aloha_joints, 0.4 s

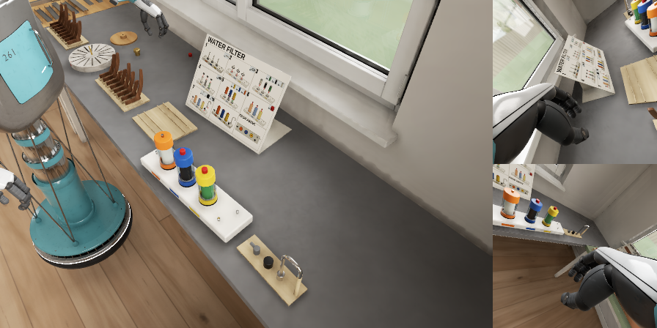R joints 27 115 -50 125 68 -24 41, 358 -465 265, 0 0 -100, 100 -1 0, 33, tips 15 23 124, 24 71 125, 6 71 126. L joints 68 97 -80 124 62 -42 36, 395 416 243, 1 0 -100, -100 8 -1, 32, tips 15 -23 125, 24 -70 126, 6 -70 125. Torso joints 384. Base. Camera 983 -887 948, -11 67 -73, 99 16 0
[1.189, 1.688, -1.393, 2.168, 1.088, -0.741, 0.620, 0.33, 0.015, -0.023, 0.125, 0.024, -0.070, 0.126, 0.006, -0.070, 0.125, 0.465, 2.010, -0.872, 2.186, 1.187, -0.418, 0.722, 0.34, 0.015, 0.023, 0.124, 0.024, 0.071, 0.125, 0.006, 0.071, 0.126, 0.384, 0.000, 0.000, 0.000]

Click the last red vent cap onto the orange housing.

[1.160, 1.720, -1.427, 2.109, 0.933, -0.767, 0.908, 0.33, 0.015, -0.023, 0.125, 0.024, -0.070, 0.126, 0.006, -0.069, 0.126, 0.465, 2.009, -0.871, 2.186, 1.187, -0.420, 0.722, 0.35, 0.015, 0.022, 0.124, 0.024, 0.071, 0.125, 0.006, 0.071, 0.126, 0.384, 0.000, 0.000, 0.000]
